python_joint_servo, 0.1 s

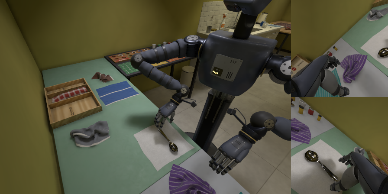R joints 77 38 -125 136 12 -94 127, 379 -144 86, 12 1 -99, 97 -21 11, 79, tips 15 2 125, 21 95 127, 4 98 126, -13 96 122, -28 96 106. L joints 35 58 -51 134 31 -71 48, 452 177 171, 11 -1 -99, -94 32 -11, 80, tips 15 0 124, 21 -94 126, 4 -94 125, -12 -95 121, -28 -95 107. Torso joints 758. Base. Camera 890 148 732, -59 -53 -61, -68 74 2
right.servo_j([1.336, 0.664, -2.184, 2.377, 0.209, -1.641, 2.222])
right.gripper.move(0.079)
right.move_thumb(0.015, 0.002, 0.125)
right.move_index(0.021, 0.095, 0.127)
right.move_middle(0.004, 0.098, 0.126)
right.move_ring(-0.013, 0.096, 0.122)
right.move_little(-0.028, 0.096, 0.106)
left.servo_j([0.603, 1.005, -0.891, 2.343, 0.541, -1.237, 0.830])
left.gripper.move(0.080)
left.move_thumb(0.015, 0.000, 0.124)
left.move_index(0.021, -0.094, 0.126)
left.move_middle(0.004, -0.094, 0.125)
left.move_ring(-0.012, -0.095, 0.121)
left.move_little(-0.028, -0.095, 0.107)
torso.move(0.758)
base.move(0.000, 0.000, 0.000)

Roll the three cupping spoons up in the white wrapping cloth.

right.servo_j([1.344, 0.694, -2.200, 2.396, 0.224, -1.608, 2.187])
right.gripper.move(0.081)
right.move_thumb(0.015, -0.001, 0.125)
right.move_index(0.021, 0.095, 0.125)
right.move_middle(0.004, 0.094, 0.126)
right.move_ring(-0.013, 0.095, 0.122)
right.move_little(-0.028, 0.096, 0.107)
left.servo_j([0.598, 0.878, -0.955, 2.352, 0.471, -1.335, 0.845])
left.gripper.move(0.079)
left.move_ring(-0.012, -0.094, 0.121)
left.move_little(-0.027, -0.096, 0.107)
